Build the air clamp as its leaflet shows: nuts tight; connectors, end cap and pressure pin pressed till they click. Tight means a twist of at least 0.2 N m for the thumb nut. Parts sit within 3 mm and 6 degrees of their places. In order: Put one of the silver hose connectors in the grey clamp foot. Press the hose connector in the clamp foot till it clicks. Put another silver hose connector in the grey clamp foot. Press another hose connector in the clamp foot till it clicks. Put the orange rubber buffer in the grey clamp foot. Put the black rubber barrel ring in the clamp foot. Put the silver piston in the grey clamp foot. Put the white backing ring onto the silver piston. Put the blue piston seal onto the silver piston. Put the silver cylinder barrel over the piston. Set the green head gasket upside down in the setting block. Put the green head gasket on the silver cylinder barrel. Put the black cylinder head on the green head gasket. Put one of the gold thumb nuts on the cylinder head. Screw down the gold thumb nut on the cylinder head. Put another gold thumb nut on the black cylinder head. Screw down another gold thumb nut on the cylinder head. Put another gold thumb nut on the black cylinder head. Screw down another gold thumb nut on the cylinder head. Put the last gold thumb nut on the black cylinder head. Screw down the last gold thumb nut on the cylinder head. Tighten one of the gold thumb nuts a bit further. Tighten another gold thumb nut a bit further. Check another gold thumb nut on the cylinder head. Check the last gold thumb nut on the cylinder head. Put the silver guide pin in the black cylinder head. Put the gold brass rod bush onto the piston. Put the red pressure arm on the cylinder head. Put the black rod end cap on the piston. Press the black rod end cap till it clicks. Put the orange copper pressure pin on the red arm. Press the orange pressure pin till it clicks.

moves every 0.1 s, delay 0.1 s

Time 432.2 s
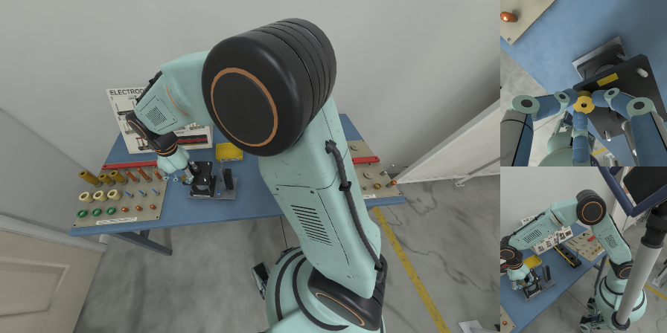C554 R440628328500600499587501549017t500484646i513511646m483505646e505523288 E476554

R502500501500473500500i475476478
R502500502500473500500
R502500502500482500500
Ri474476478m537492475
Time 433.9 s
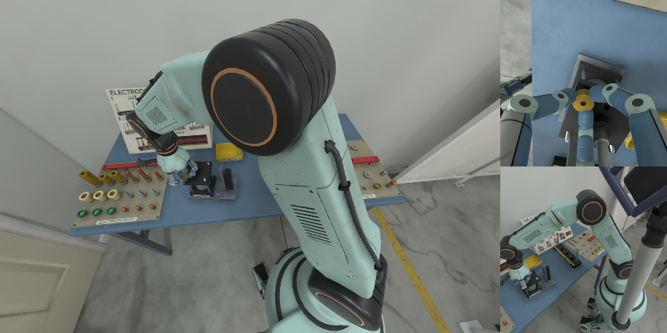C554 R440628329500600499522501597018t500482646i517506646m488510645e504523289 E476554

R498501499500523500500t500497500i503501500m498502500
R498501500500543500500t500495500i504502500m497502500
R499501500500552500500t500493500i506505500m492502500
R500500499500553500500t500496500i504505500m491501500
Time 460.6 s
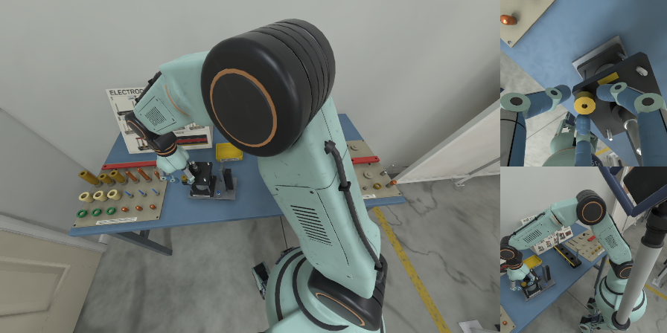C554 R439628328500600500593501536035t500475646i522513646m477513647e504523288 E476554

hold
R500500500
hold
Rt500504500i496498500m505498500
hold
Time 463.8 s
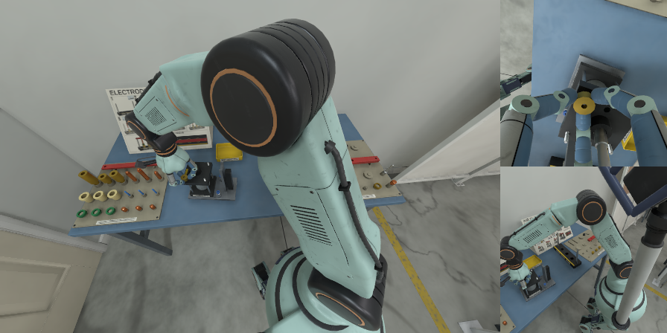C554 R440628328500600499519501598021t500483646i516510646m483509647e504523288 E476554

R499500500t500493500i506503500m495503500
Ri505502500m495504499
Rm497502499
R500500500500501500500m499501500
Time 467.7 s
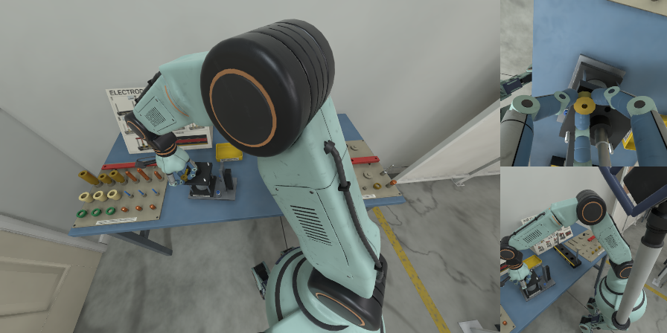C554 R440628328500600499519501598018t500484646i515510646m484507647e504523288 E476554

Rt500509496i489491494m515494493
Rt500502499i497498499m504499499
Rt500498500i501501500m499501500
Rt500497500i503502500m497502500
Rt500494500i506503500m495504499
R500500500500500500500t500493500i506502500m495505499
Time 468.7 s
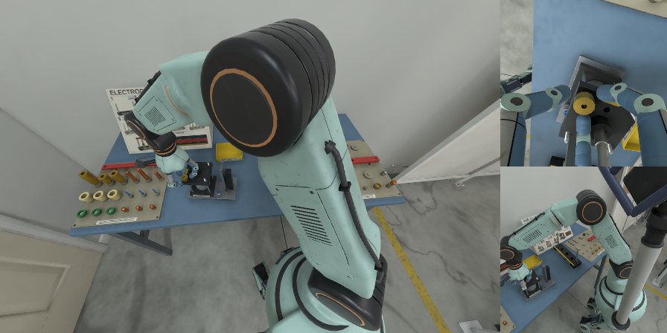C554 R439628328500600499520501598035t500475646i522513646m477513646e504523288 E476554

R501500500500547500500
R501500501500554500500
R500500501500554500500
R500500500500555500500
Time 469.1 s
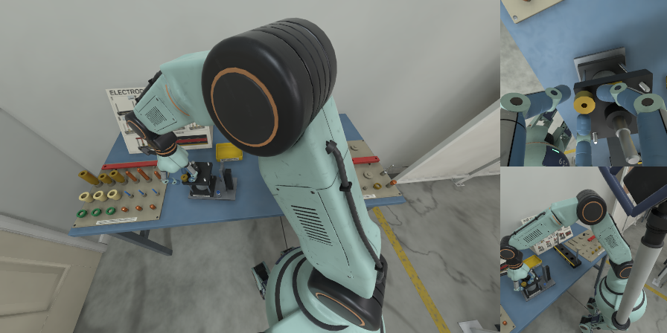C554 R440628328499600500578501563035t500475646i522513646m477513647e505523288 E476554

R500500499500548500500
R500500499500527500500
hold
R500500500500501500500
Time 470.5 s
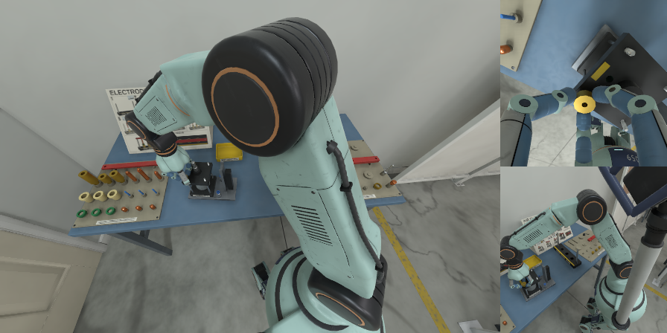C554 R440628328499600500599501512022t500482647i518510647m484510647e505523288 E476554

Rt500508495i485491493m513492493
Rt500510494i483490491m515491491
hold
Ri485492492m514492492
R499499500500496500500
R499499500500484500500
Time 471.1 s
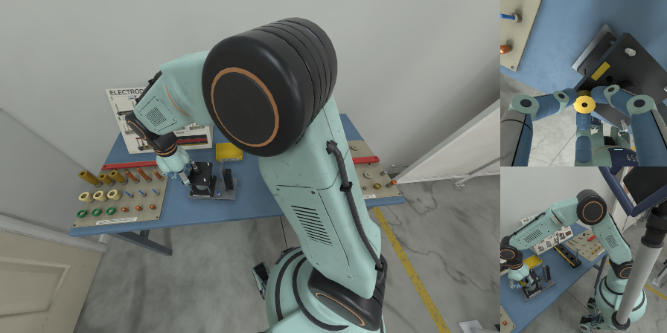C554 R440628328499600500599501512019t500483646i516509646m485509646e505523288 E476554

R500500500500470500500i484492492
R500500500500457500500t500511495i483490491m517492491
R500500500500450500500t500509496i487490493m515494493
R500500500500448500500t500510495i486489492m517494492
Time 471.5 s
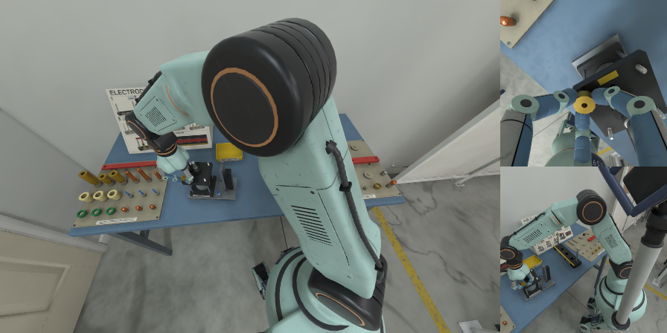C554 R440628328500600500585500552019t500483646i515510646m484507646e504523288 E476554

R499500500500450500500t500512494i484488490m519493490
R499500500500460500500t500514493i482487489m521491488
R499500500500473500500m522491488
R499501500500487500500
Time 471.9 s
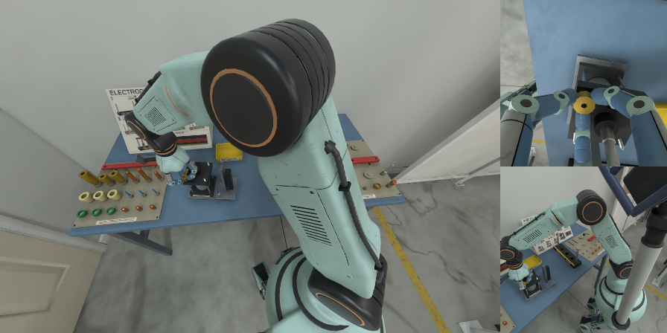C554 R440628328500600500531500595018t500483646i515510646m484508646e504523288 E476554

hold
hold
R499500500t500509496i488491494m515494493
Rt500502499i497498499m504499499
R499500500500500501500t500498500i501501500m499501500
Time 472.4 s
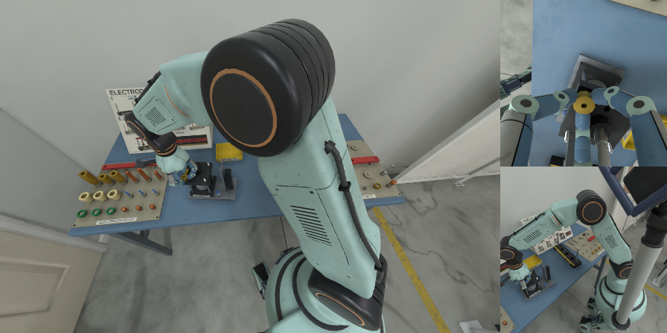C554 R440628328500600500519500598019t500483646i515510646m484508647e504523288 E476554

Rt500497500i503502500m497502500
Rt500494500i506503500m495504500
Rt500493500i506502500m495504499
hold
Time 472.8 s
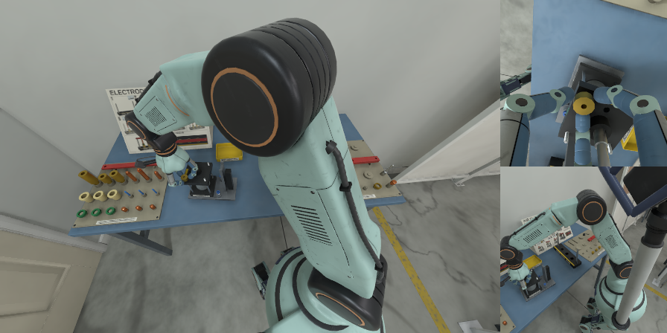C554 R439628328499600500519500598029t500478646i519512647m480511647e504523288 E476554

Rt500498501m499501500
R500500500500507500500
R500500500500528499500
R500499500499546499500
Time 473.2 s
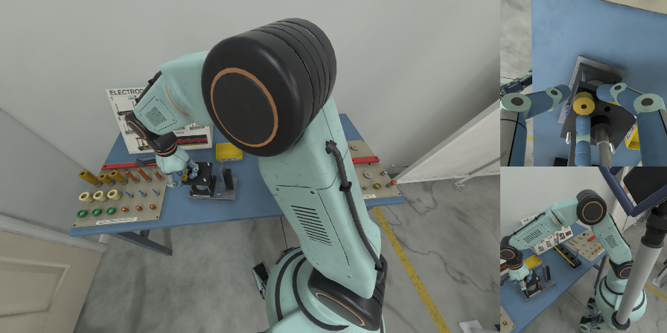C554 R439628328499600500529500596035t500475647i522513647m477513647e504523288 E476554

R500500500500554500500
R500500500500555500500
R500500499500555500500
R500500500500548500500
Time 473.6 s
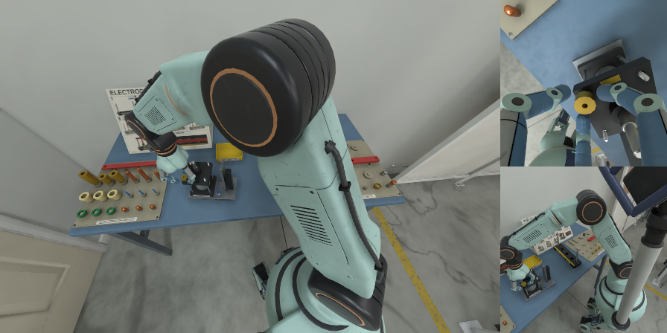C554 R439628328500600499589501545035t500475647i522513647m478512647e504523288 E476554

R500500500500528500500
hold
hold
Rt500503500i498498500m502499500
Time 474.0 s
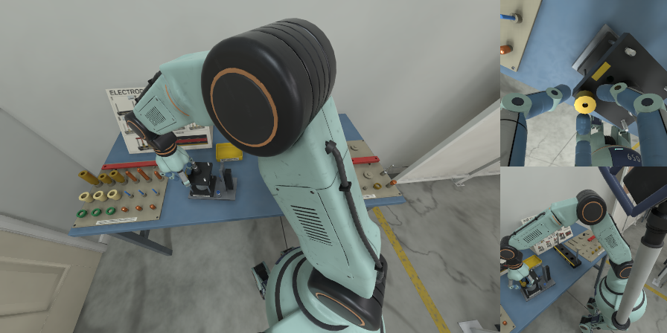C554 R439628328500600500599501512035t500475647i522513647m478512647e504523288 E476554

Rt500506500i496497500m505498500
Rt500506500i496497500
Rt500506500i495498500m505498500
Rt500506500i495498500m505497500
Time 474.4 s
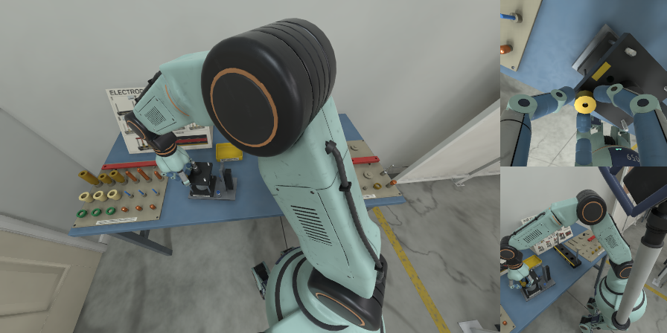C554 R439628328500600500599501512025t500481647i519511647m482511647e504523288 E476554

Rt500506500i499500500
Rt500503499i497498499m502498499
Rt500508495i489493494m510494494
Rt500512493i483490491m515491491
Rm514492492
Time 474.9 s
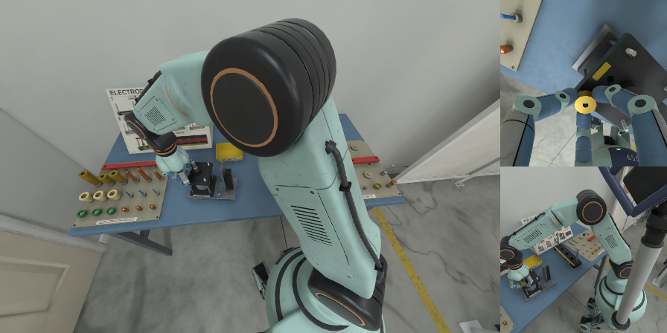C554 R439628328500600500599500512020t500484647i517509647m484509646e504523288 E476554

Ri484492492
R500499500500490500500
R501499500500476500500m514493493
R501500500500463500500
R501499500500453500500
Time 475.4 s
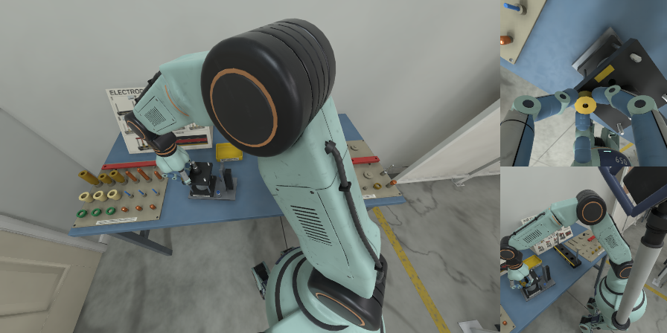C554 R439628328500600500596500529019t500484646i516510647m484508646e504523288 E476554

R500499500500449500500t500512494i484490491m517494492
R500500501500448500500t500514493i482488489m519493490
R500500501500455501500t500515492i481487488m521492488
R499499501500466501500m522492488
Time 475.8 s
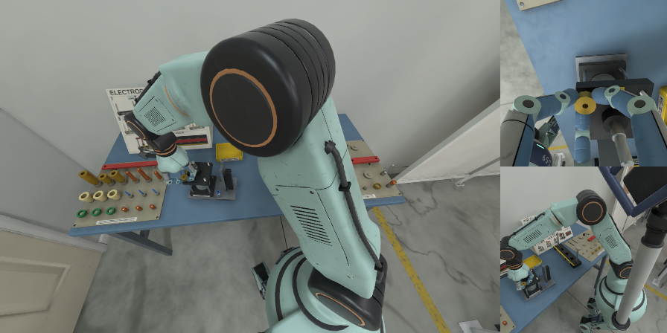C554 R440628328500600500551500586019t500484646i516510646m484508646e504523288 E476554

R499499501500480500500m522493488
R499499501500492500500
hold
hold
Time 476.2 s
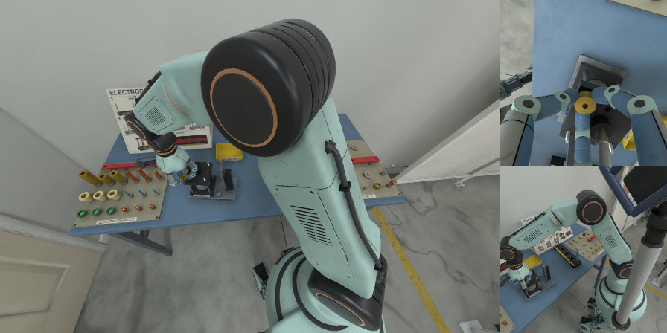C554 R440628328500600499519501598018t500485646i516509646m484508646e504523288 E476554

Rt500510495i487492493m515495493
Rt500502499i497498499m504499499
Rt500498500i501501500m499501500
R499500500t500497500i503502500m497502500
Rt500493500i506503500m495503500
Rt500492500i506503500m495505500
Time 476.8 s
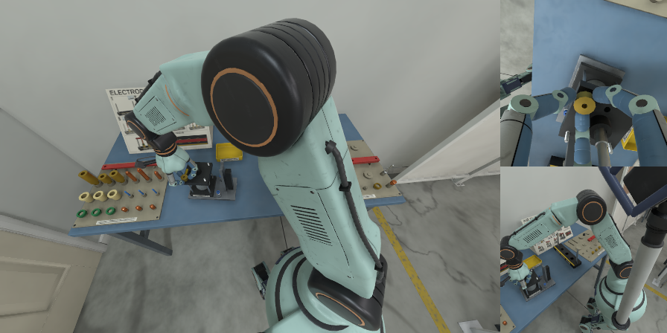C554 R439628328500600499519501598027t500480646i519511646m480510647e504523288 E476554

Rt500494500i503502500m497503500
Rt500498500
R500500500500507500500
R500500500500528500500
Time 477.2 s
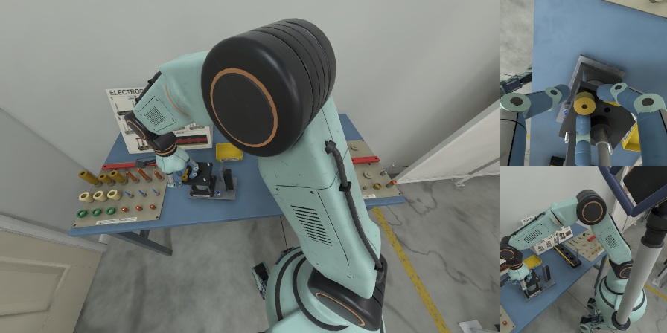C554 R439628328500600499523501597035t500474647i522513647m477513647e504523288 E476554

R499500500500547500500
R499500500500554500500
R500500500500554500500
R500500500500554500500
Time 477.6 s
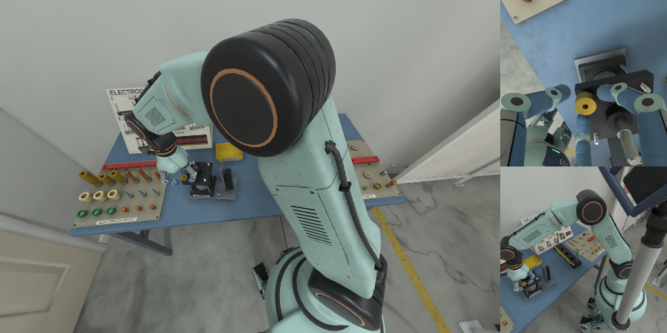C554 R439628328499600500578501563035t500474647i522513647m477513647e504523288 E476554

R500500500500549500500
R500500500500528500500
hold
hold
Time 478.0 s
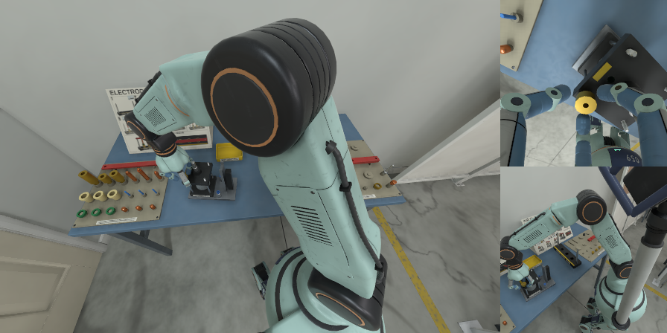C554 R439628328499600500599501512035t500474647i522513647m477513647e504523288 E476554

R500494500t500497500i502501500m498502500
R500486501t500496500i503501500m497502500
R501477501i503501500
R503470502
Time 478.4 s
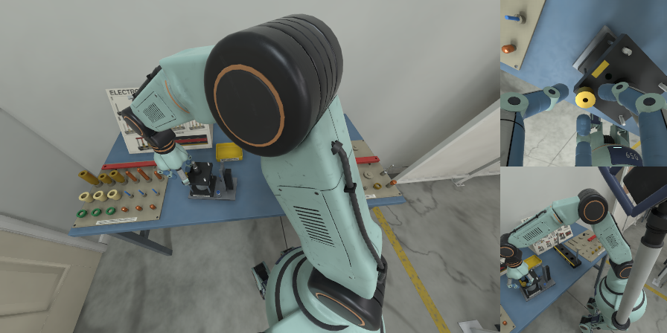C554 R439622328499600500599501513041t500471647i524514647m475514647e506521287 E476554

R504464503
R507464505499499499500
R520475509499494499500
R535489513500489500500
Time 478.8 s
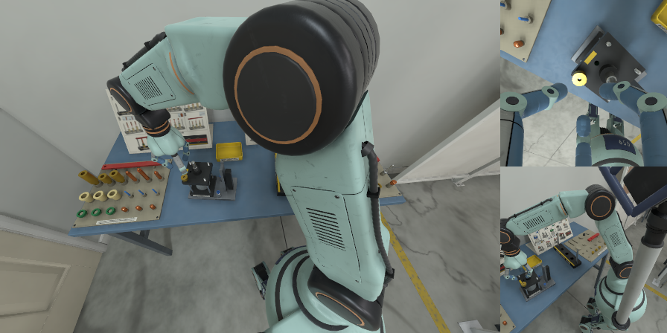C554 R444608331500600499599500517042t500471647i525514647m475515647e512518285 E476554

R543496514500486500500
R546499515500486500500
R546501516500486500500
R547502516500486499500
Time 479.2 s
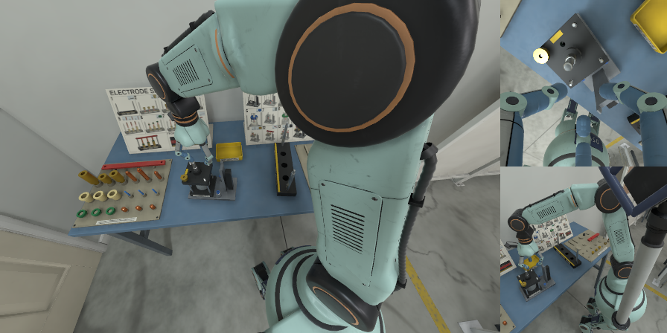C554 R461608337499600499594501534042t500471647i525514647m475515647e521514283 E476554

R548502517500486499500
R548503518500486499500
R549502518501486499500
R548502518501486499500
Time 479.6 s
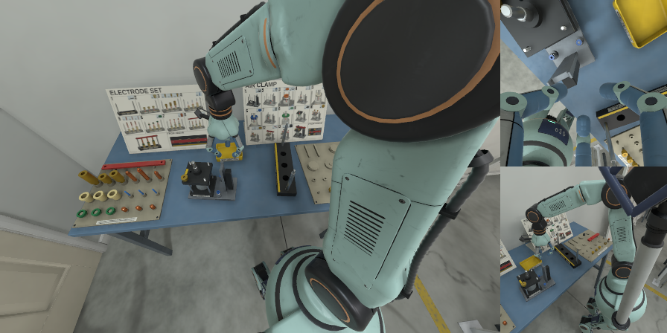C554 R482609344499600499584501554042t500471647i525514647m475515647e529511281 E476554

R549501518500486499500
R550501517500486499500
R548500517500486500500
R547499517500485499500
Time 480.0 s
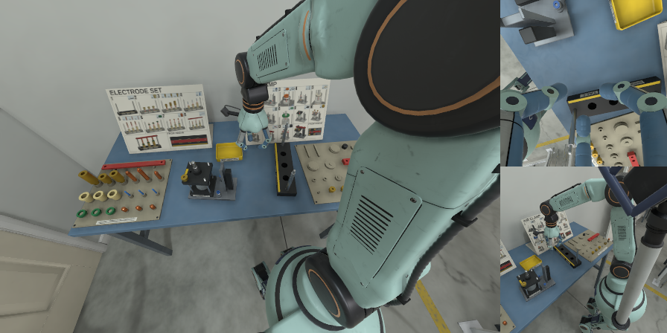C554 R504609352499600499571501570042t500471647i525514647m475515647e535510280 E476554

R547500515501485499500
R546503511501485499500
R545509504500484499500
R543514499500483499500
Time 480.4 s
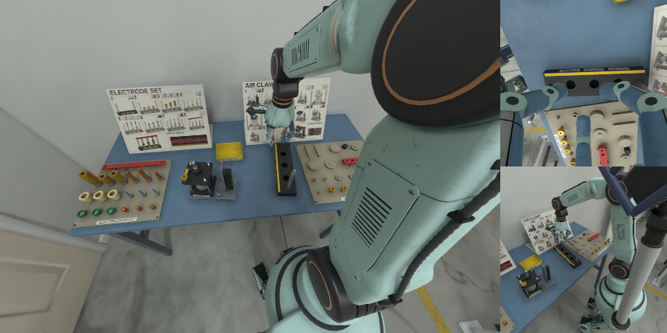C554 R524610358499600500553501585042t500471647i525515647m475515647e539510281 E476554

R542515496500482499500
R539514495500482499500
R538513495500482499500
R540512495500482499500
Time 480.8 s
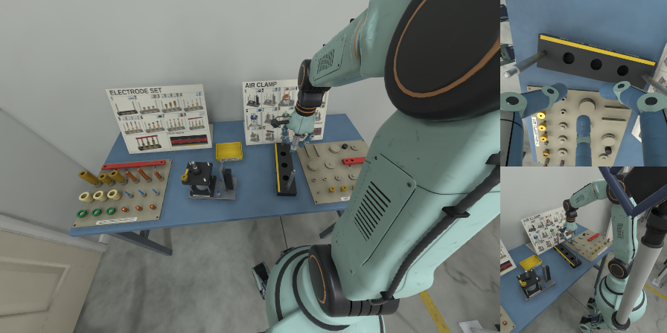C554 R544617356499600499525501597042t500471647i525515647m475515647e542510282 E476554

R541513495501482500500
R542515494501482500500
R540516490500484499500
R537518485500487499500
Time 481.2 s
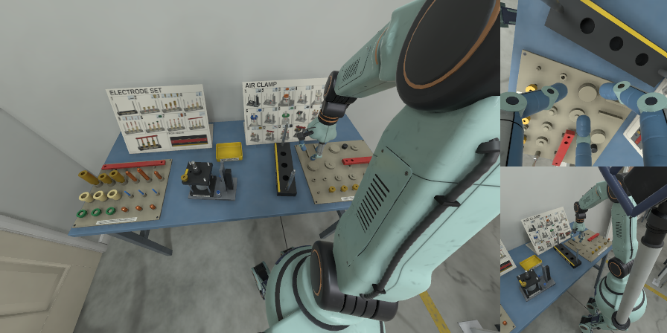C554 R560622354499600500502500600043t500471647i525515647m475515647e545510283 E476554

R533521477500492499500
R530523470
R528522467
R527521467
